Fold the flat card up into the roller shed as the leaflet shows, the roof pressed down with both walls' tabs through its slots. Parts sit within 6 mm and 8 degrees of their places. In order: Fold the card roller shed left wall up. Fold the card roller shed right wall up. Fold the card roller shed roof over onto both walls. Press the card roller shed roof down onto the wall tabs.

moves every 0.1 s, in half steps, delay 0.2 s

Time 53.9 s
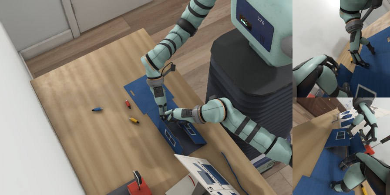C557 R495816443500600499515499401040t513513604i518565605m503567605e524791527 L506801419466594505593534486027t513488591i513433591m505463562e602774370

Rm500500501 L502496502
L506492504
Rt500501501 L510490506
L512490508500502498500t500501499
Rm501500501 L514492510
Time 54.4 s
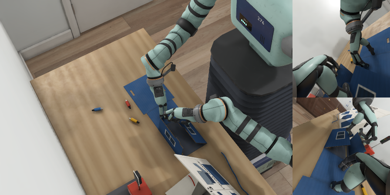C557 R495816443500600498515498401040t513513604i518565606m503566605e524791527 L507800419466594505593534487027t513488591i513433591m505463562e602774370

L516490512
L516488512t500501500
Ri500502500 L518488512
L518490512
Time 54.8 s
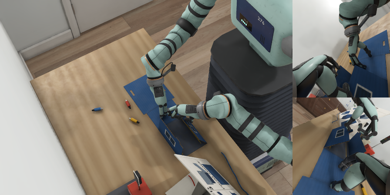C557 R495816443500600499515499401039t513513605i518565606m503566606e524791527 L510798421467594505593534486027t513488590i513433591m505463562e603774370

L520492512
L520494514
L520494514
Rt500501500i500502500 L518496512
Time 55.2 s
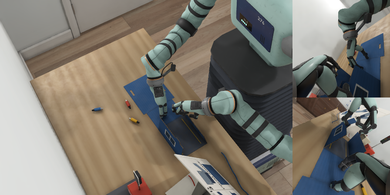C557 R495816443500600499515499401040t513513605i518565606m503566605e524791527 L514796424467594505593534486028t513489590i513433591m505463562e605775370

Rm501500500 L518498510
L518498510
L516500512
Rt500501500 L514500510
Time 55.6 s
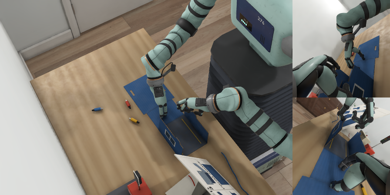C557 R495816443500600499515499401040t513513605i518565605m504566605e524791527 L519796427467594505593534486028t513489590i513433591m505463562e608776372

L512500508
Ri499502500 L508500506e504500498
Rm500499501
L500500500
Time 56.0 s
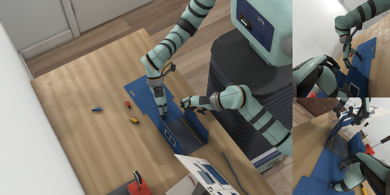C557 R495816443500600499515499401040t513513604i518565605m504566605e524791527 L522796428467594505593534486028t513489590i513433591m505463562e611778373

hold
Ri500502500
Rm499499501
L500494502
Rt500501500 L500486502
Rt500501500i501501500 L500480502500498502500
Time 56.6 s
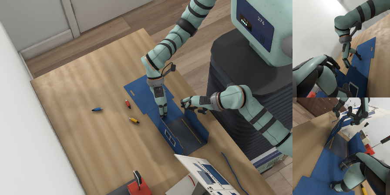C557 R495816443500600499515499401040t513513604i517566605m504566605e524791527 L522797428467594505593534486028t513489590i513433591m505463562e611777373

L500476504
L498476502
L492474498
Rm500500501 L486474494
